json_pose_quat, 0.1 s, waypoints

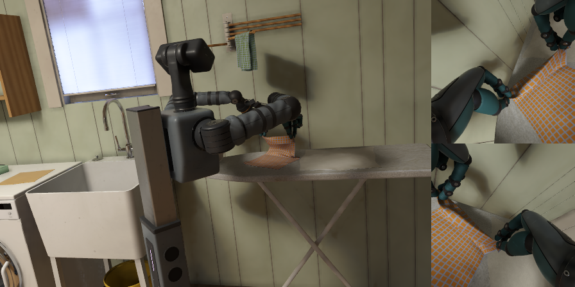R 581 94 994, 16 6 -99, 92 36 17, 0, tips 14 39 125, 24 50 126, 7 52 126, -10 43 56, -22 42 51. L 542 249 992, 7 0 -100, -100 0 -7, 0, tips 14 -40 123, 25 -50 125, 6 -59 123, -10 -43 56, -22 -42 51. Camera -455 -1115 1357, 47 86 -22, 86 -50 -12
{"right": {"position": [0.581, 0.094, 0.994], "rotation": [0.050, 0.560, 0.824, 0.070], "gripper": 0.000, "thumb": [0.014, 0.039, 0.125], "index": [0.024, 0.050, 0.126], "middle": [0.007, 0.052, 0.126], "ring": [-0.010, 0.043, 0.056], "little": [-0.022, 0.042, 0.051]}, "left": {"position": [0.542, 0.249, 0.992], "rotation": [0.025, -0.708, 0.705, -0.024], "gripper": 0.000, "thumb": [0.014, -0.040, 0.123], "index": [0.025, -0.050, 0.125], "middle": [0.006, -0.059, 0.123], "ring": [-0.010, -0.043, 0.056], "little": [-0.022, -0.042, 0.051]}}

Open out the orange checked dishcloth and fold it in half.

{"right": {"position": [0.531, 0.080, 0.967], "rotation": [0.031, 0.558, 0.828, 0.042], "gripper": 0.001, "thumb": [0.016, 0.056, 0.120], "index": [0.022, 0.043, 0.123], "middle": [0.006, 0.045, 0.123], "little": [-0.021, 0.041, 0.051]}, "left": {"position": [0.492, 0.236, 0.964], "rotation": [0.013, -0.712, 0.702, -0.015], "thumb": [0.016, -0.049, 0.119], "index": [0.022, -0.043, 0.123], "middle": [0.006, -0.058, 0.123], "ring": [-0.011, -0.043, 0.056], "little": [-0.021, -0.041, 0.051]}}
